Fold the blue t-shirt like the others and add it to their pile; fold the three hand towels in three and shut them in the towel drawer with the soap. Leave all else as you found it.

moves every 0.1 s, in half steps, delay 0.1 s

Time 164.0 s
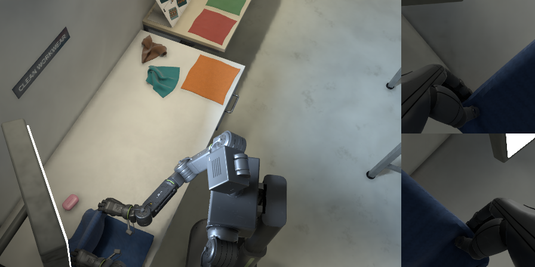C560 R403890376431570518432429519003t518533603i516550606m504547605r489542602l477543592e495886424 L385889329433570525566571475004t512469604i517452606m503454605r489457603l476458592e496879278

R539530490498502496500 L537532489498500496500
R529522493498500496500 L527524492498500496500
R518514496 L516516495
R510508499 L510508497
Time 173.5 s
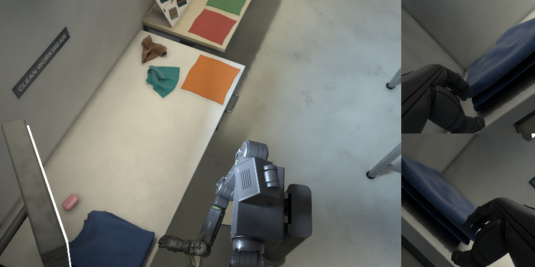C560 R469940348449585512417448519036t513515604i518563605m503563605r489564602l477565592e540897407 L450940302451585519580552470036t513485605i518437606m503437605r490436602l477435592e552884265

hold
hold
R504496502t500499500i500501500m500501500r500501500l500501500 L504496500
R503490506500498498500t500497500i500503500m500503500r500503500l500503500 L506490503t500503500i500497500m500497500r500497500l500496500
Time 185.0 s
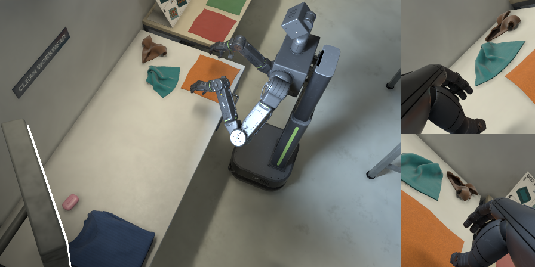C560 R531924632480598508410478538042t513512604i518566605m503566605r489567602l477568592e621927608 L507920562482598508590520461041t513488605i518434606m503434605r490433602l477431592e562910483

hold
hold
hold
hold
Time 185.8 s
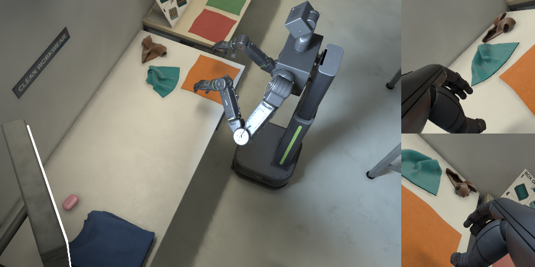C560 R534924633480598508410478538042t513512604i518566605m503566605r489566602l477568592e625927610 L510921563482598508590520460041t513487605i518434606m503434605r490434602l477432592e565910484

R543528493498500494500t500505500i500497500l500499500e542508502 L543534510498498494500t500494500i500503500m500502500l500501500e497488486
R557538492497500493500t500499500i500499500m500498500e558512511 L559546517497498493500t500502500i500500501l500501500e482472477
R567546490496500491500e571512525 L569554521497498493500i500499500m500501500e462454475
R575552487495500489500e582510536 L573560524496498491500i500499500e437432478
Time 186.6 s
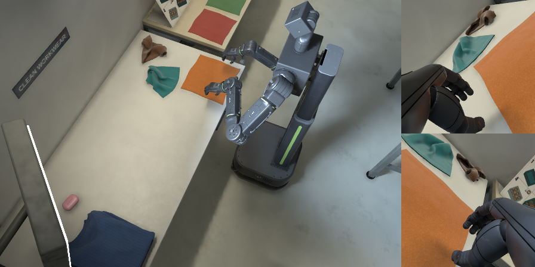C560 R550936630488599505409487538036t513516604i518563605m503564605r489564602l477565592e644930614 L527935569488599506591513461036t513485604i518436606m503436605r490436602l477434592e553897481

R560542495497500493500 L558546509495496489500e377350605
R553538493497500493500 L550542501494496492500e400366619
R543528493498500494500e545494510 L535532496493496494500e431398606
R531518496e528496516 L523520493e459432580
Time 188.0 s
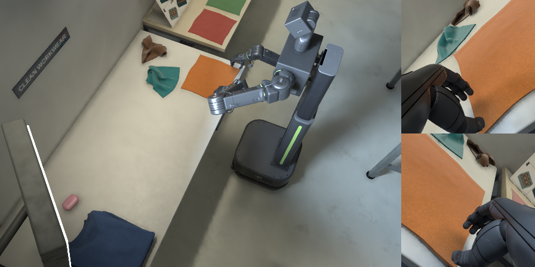C560 R564946628494600502408494538036t513515604i518563605m503564605r489564602l477565592e659928616 L540946571494600502592506462036t513485604i518436606m503436605r490436602l477434592e529868505

R499528498e509498527 L499526503
R499532498e509498527 L499532503
R501532497e509496527 L498532501
R502526499e507496527 L500528500
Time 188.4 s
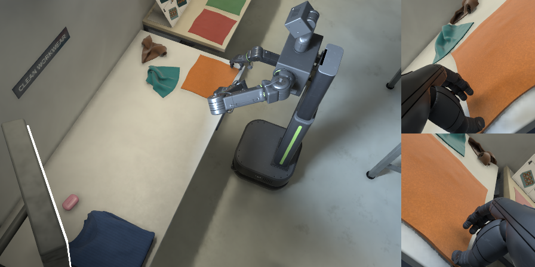C560 R563950628494600502408494538036t513515604i518563605m503564605r489564602l477565592e660928620 L540949572494600502592506462036t513485604i518436606m503436605r490436602l477434592e529870506

R502518499e505496528 L500518500
L502510499
L502504499
hold
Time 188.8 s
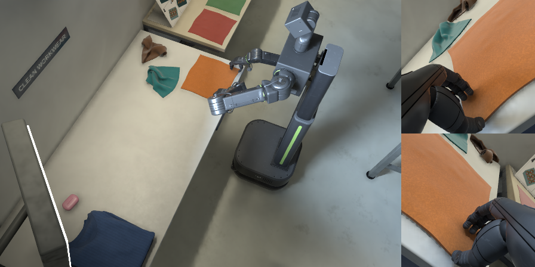C560 R563953628495600502408494538036t513515604i518563605m503564605r489564602l477565592e661927624 L540953572494600502592506462036t513485604i518436606m503436605r490436602l477434592e530872507

L502500499
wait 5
R501500497
hold
hold
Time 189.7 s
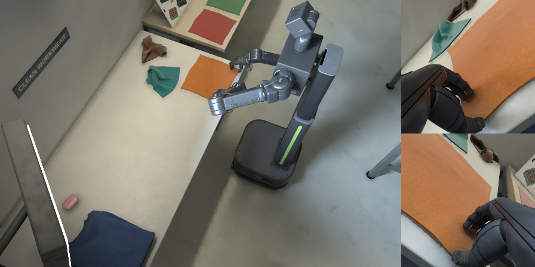C560 R563953628494600502408494538036t513515604i518563605m503564605r489564602l477565592e661927625 L540953572494600502592506462036t513485604i518436606m503436605r490436602l477434592e530872506

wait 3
R503502501 L502502499
L502504499
R502504499
R500506500 L503504501
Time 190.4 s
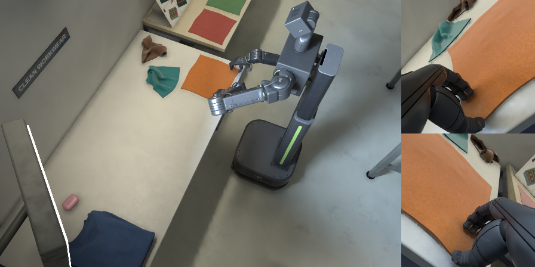C560 R563954628494600502408494538036t513515604i518563605m503564605r489564602l477565592e661927625 L540953572494600502592506462036t513485604i518436606m503436605r490436602l477434592e530872506

R500506500 L503504501
R500506500t500499500 L501506502
R502506499 L500506500
hold
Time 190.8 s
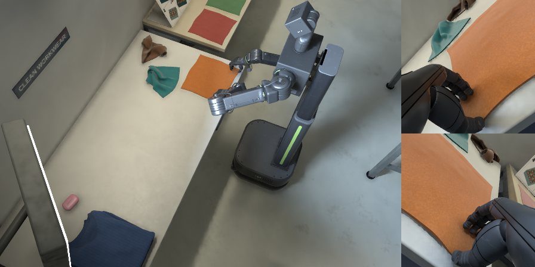C560 R563954628494600502408494538036t512515604i518563605m503564605r489564602l477565592e661927625 L540954572494600502592506462036t513484604i518436606m503436605r490436602l477434592e530873507

hold
Rt500502500i500498500m500498500r500498500l500498500 Lt500498500i500504499m500503500r500502500l500502500
Rt500504500i500495500m500495500r500495500l500496500 Lt500496500i500506499m500505500r500505500l500504500
R501502502l500496500 Li500505500
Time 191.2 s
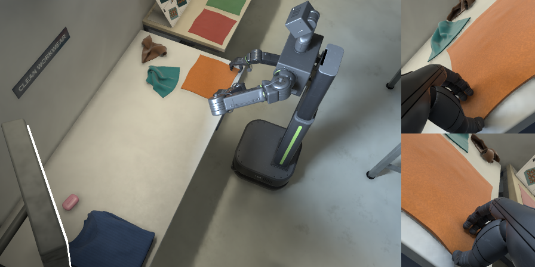C560 R563954628494600502408494538034t512516604i518563605m503563605r489563602l477564592e661927625 L540954572494600502592506462034t512484604i518438605m503438605r490437602l477435592e530873507

Ri500495500m500495500r500495500l500496500 Li500504500m500504500r500505500l500504500
Rt501503500 L502502499t500497500l500503500
Rt501503500 Lt500500501i500499500m500499500l500503500
Rt501506499i500497499r500495500l500494500 Lt501494499i500504499m500501499r500505500l500506500
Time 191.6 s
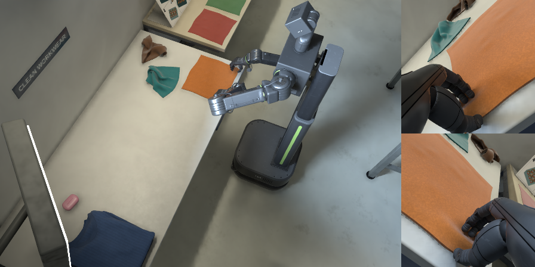C560 R563954628495600502408494538027t512519604i518558605m503558605r489558602l477560592e661928625 L540954572494600502592506462026t512481604i518442605m503442605r490442602l477440592e530873507

Rt501514497i500493498m500496499r500495500 Lt502486497i500508498m500504499
Rt502519494i500489497m501494498r500495500 Lt502481494i500511497m500506498r500504500
R502502499l500497500 Lt501485495i500509498m500505499r500503500l500503500
Rt501506499i500496500m500497500r500497500l500497500 Lt500493498m500503500r500503500l500503500
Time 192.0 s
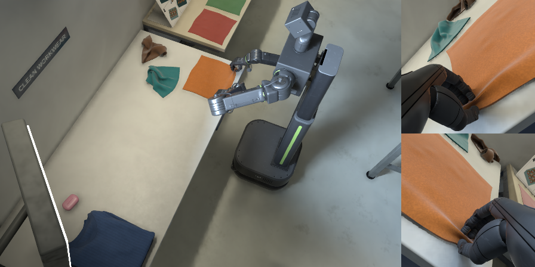C560 R563955628494600502408494538005t514534600i518550603m504553604r489552602l476554592e661928625 L540955572494600502592506462006t514467601i518449603m503447603r490447602l477445592e530873507

Rt500499502i500499501r500497500l500497500 Lt500501501i500502500r500503500l500503500
Rt500501501i500497500l501497500 Lt500498500i499504500m500502501r500503500l500503500
R502502499t501509497i499492498m500495499r500497500l501497500 L502502499t501492497i499507498m500504499r500503500
Rt501511496i499491497m500494499r500497500l500497500 Lt501490497i499508498l500502500
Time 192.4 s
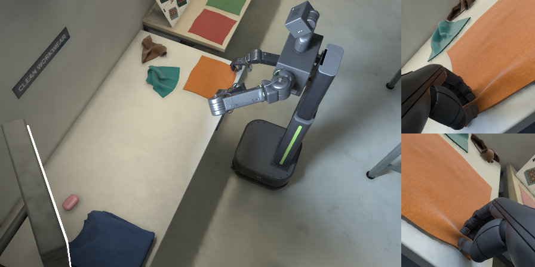C560 R563955628494600502408494538004t514534602i518549604m503552604r489549602l477550592e661927625 L540955572494600502592506462004t514467601i517451604m503449604r490451602l477449592e530873507

Rr500497500l500497500 Lt501490496i500508497m500504499r500502500l500502500
R503504501r500497500 Lt501490496r500502500
Rt501508497i500493498l500498500 Lt501489496i500509497m500504499r500502500l500502500
Rt501505499i500494499m500497500 L500504500t501490496r500502500
R503502501t500502500i500496499m500498500 Lt501491497i500509498l500502500
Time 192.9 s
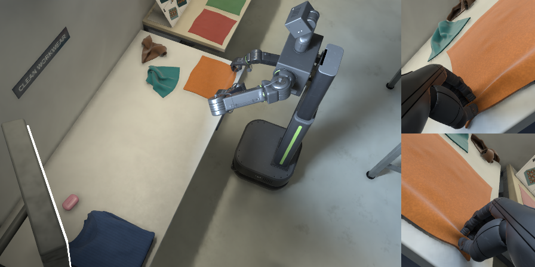C560 R563955628494600502408494538003t513534602i517549605m503549604r489545602l477546592e661927625 L540955572494600503592506462002t514466602i517451604m503451604r489454602l477452592e530873507

Rt500500501r500498500l500499500 Lt501493498i500508498m500503500
Rt500499501i500497500l500498500 L502502499t500494498i500507498r500501500
Rt500498501 Lt500496499i499505499r500502500l500501500
R502504499i500498500r500498500 Lt499499500i499504499m500502500
Rm500498500 Lt499501500i500503499m500501500l500501500
Rt500499500l500499500 L502504499t499501501i500502500
Rt500498500 Lt499502501r500501500
Rt500501500i500497499 Lt500499500i500503499
Rt500508498i500494498m500497499 Lt500492497i500506497m501503499r500501500l500501500
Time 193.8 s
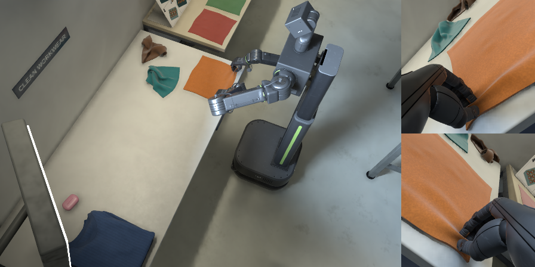C560 R563954628494600502408494538003t513532603i517547605m503547605r489543602l477544592e661927625 L539955572494600503592506462003t514468603i518452605m503452605r489456603l477455592e530873507

Rt501515494i500490496m501495498 L502502499t501485494i499510496m501505498
R503502501t502517493i500489496m501494498 Lt501484494i499511496
Rr500499500
L502504499
R502504499t501517493i498488496l500499500 Lm500505498r500501500
Rr500499500 L502502499l500501500
Rm500494497 Li500512496
Rt501518492i499488495r500498500 Lr500502499
Rl500499500 Lt501485493
L502504499t501484493m500506498
R503502501
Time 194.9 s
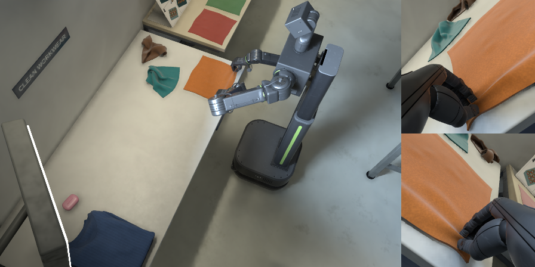C560 R563954628494600502408494538002t513532603i517547605m504546605r489541603l476542592e661927625 L540954572494600503592506462002t514467603i518452605m504453605r489458602l477456592e530873506

hold
Li499512495l500501500
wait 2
Re499500518
Re495492567
R502502499500498500500e485480616
Re472466648
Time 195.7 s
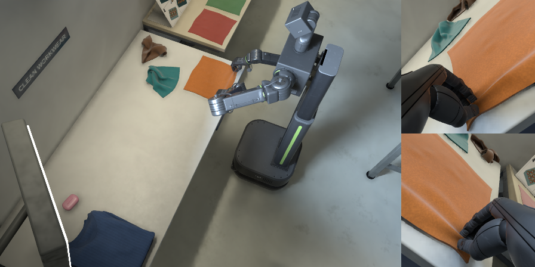C560 R563954628494600502408494538002t513532603i516547605m504546605r489540603l477542592e661927627 L540954572494600503592506462002t514467603i518452605m503453605r489458602l476457592e530873506

Re459454658
Re448444651
Re439436640
Re432430625
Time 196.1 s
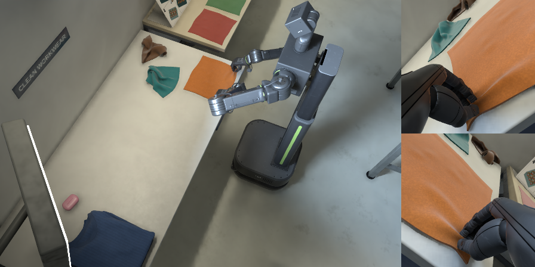C560 R563954627494600502407493537002t513532603i516547605m504546605r489540603l477542592e656922650 L540954572494600502592506462002t514467603i518452605m503453605r489458602l476457592e530873506

Re426424610
Re425422596
Re421422582
Re420422569
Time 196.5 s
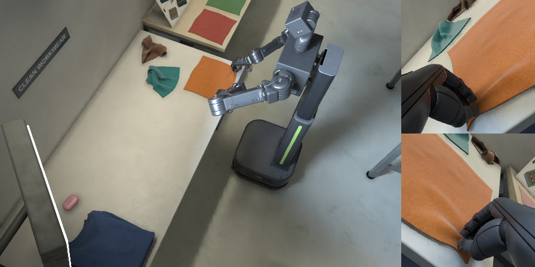C560 R563954627493600502407493537002t513532603i516547605m504546605r489540603l477542592e645911668 L539954572494600502592506462002t514467603i518452605m503453605r489458602l476457592e530873506

Re418420559
Re418420549
Re416420539
Re414420529
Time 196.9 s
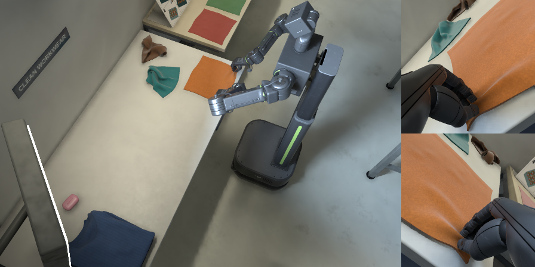C560 R563954627493600502407493537002t513532603i516547605m504546605r489540603l477542592e632899678 L539954572494600502592506462002t514467603i518452605m503453605r489458602l476457592e530873506

Re411418521
R502500504e423426512 L502502499
R502498506500500496500e447446507 L500498500499500498500
R500490504500500494500 L498488501498502494500
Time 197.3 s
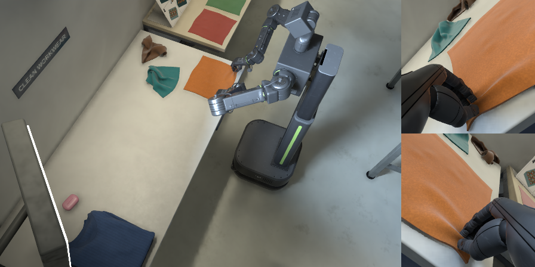C560 R563954627493600502408493537002t513532603i516547605m504546605r489540603l477542592e619887682 L539954572494600502592506462002t514467603i518452605m503453605r489458602l476457592e530873506

R496478506499500492500 L494476502497502493500
R492466506495500489500 L490464506495500489500t501483493
R486458508495500487500 L482458508495500487500
R479456511494500485500 L474456511494500485500r500501500
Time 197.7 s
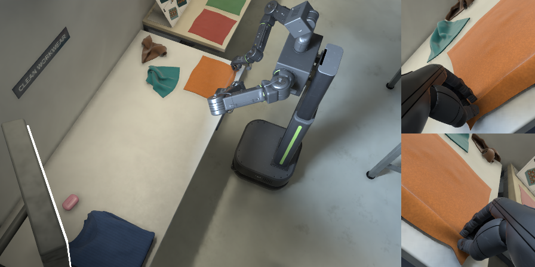C560 R563952629497600501407497538002t513532603i516547605m504546605r489540603l477542592e616881684 L539952572498600501592502462002t514467603i518452605m503453605r489458602l476457592e529870506

R471458514493500483500 L467458514493500483500e491446499
R463462515492500482500m500494498 L461462516492500482500
R457470518492500480500 L457470518492500480500
R453478517492500480500 L456478518492500480500
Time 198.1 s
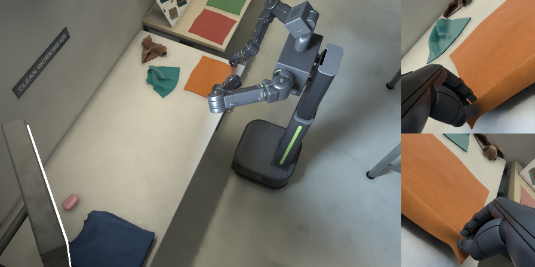C560 R559946631506600497408507538002t513532603i516546605m504546605r489540603l477542592e614875685 L534945574506600497592493462002t514467603i518452605m503453605r489458602l477457592e528863505

R449488519492500480500t502519492e466470492 L453486522492500480500
R449496519492500480500i500488495 L450496521492500480500
R449506519492500480500 L452508520491500478500
R453516517492500480500 L453516517492500480500i499513496
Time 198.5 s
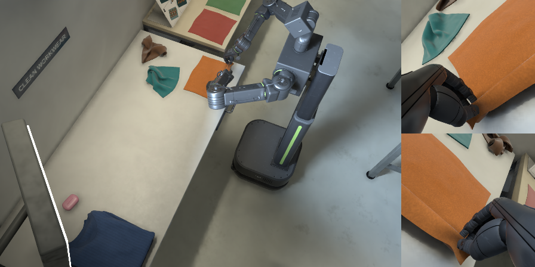C560 R551943633518598493409519537002t513532604i516546605m503546605r489540603l477542592e610871685 L527943577518598492591481463002t514467603i518452605m503454605r489459602l476457592e527857507

R457522517492500482500 L459524515495500483500m500506498
R463528515494500485500 L464530513497500486500r500501500e497510529
R470530512495500489500 L471534510495500489500t502481492i499513495r500502500l500501500e498514531
R480530508497500493500e485520485 L479530507497500493500t502480492m501506498e498512527
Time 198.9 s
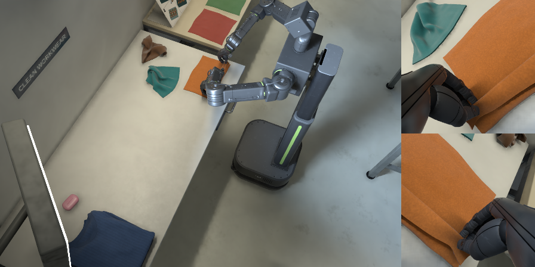C560 R544946636528595489412530536002t513532604i516546605m503546605r489540603l477542592e605870682 L520946580528595488588469464002t513468604i517454606m503455605r489459602l477457592e527858511

R487524505498500494500 L487524505498500494500
R493516503 L494516502l500501500
hold
Lt502479491i501514494m500506497r500501500
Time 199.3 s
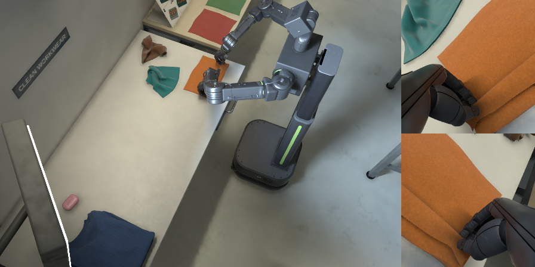C560 R541951637532594487413535535002t513532604i516546605m503546605r489540603l477542592e603873680 L517951581532594487587465464001t513468604i516453606m504455605r489460602l476458592e526859514

hold
L502500499
Li497513495
hold
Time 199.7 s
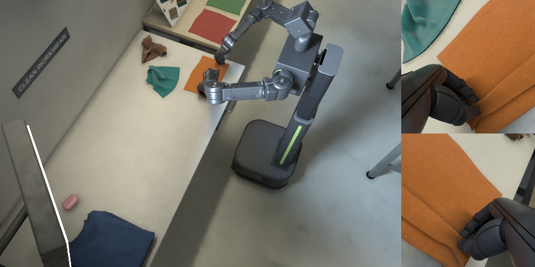C560 R541951637532594487413535535002t513532604i516546605m503546605r489540603l477542592e603873680 L517951581532594487587465464001t515468604i520454606m503455605r489461602l476459592e526860515

Ll501501500
Li499514494
L501500497
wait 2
R502498499501500502500t502516494i501491497m500497498r500502500l500502500 L501498497501500502500t501482493i499511496m500503498r500498500l499498500
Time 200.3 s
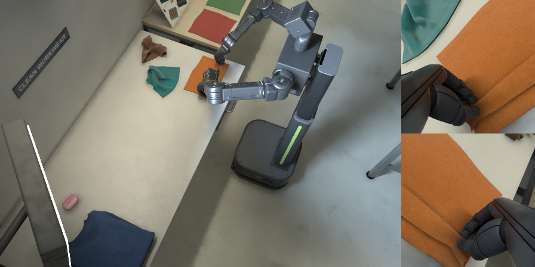C560 R541951637532594487413535535002t513532604i516546605m503546605r489540603l477542592e603873680 L517951581532594487587465464001t514468604i518454606m503456605r489461602l477460592e526860515

R502498499502500504500t501502499i501503500m500507500r499513501l498510501 L502498499502500504500t500497498i499498499m500492500r500492501l497487502
R502498499504500509500t500485501i501517500m500514500r499521501l498521501 L502496499503500507500t499515501i500484500m500483501r499476501l498477501
R502498499505500513500t499478501i500521500m500517500r500525500l500522500 L502496499505498513500t499521500i499481499m501480500r499474500l500477500
R500498500507500517500t499479501i500518500m500516500r501517499 L500496500507498517500t499522500i500481499m500483500r501481499
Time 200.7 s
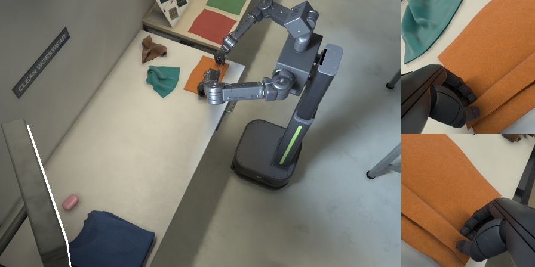C560 R541951637530595488412532536017t513526604i518555606m503555605r488556604l474556593e603873680 L517951581530595488587468464017t513474604i518445606m503444606r488446604l475443594e526860514

R499498498508500520500t500489500l501509499 L500496500508500520500t500511499i500490499m500491499r501491499l501492499
R499498498508500520500i500502500r501503499l501506499 L500498500508500520500t500504500i500496500l501494499
R501498497508500518500 L500498500508500518500l501496499
R501498497504500516500 L500498500506500515500
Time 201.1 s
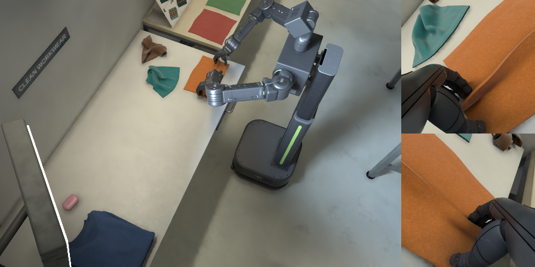C560 R540951638520598492410521537045t513510605i518568606m503568605r489568602l476569592e605874681 L517951581520598492590478463046t513490604i518431605m503432605r489432603l476431592e527861512

R502498499503500512500 L502496499505500511500
hold
R502498499 L502498499
hold
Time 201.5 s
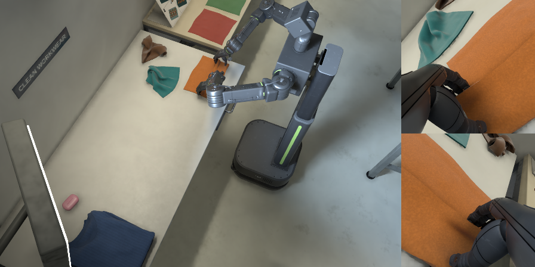C560 R540951638514599494408515537046t513510605i517568606m503568605r490569602l477571592e606875681 L516951581514599494591484463046t513490605i518431605m503432605r489432603l477430592e527862511

hold
R496498500t500504500i500497500m500497500r500497500l500497500 L496498502t500497500i500503500m500502501r500503500l500503500
R490496502t500505500i500498500m500499500r500494500l500494500 L491498504i500501500m500500501r500505500l500505500
R480494508t500512498i500495499m500497499r500494500l500494500 L478496509t501490499i500505500m500502500l500505500e498496516
R469492513502500499500t500501500i500498500m500499500r500498500l500498500 L465496514t500499500i500501500m500501500r500502500l500502500e497490519
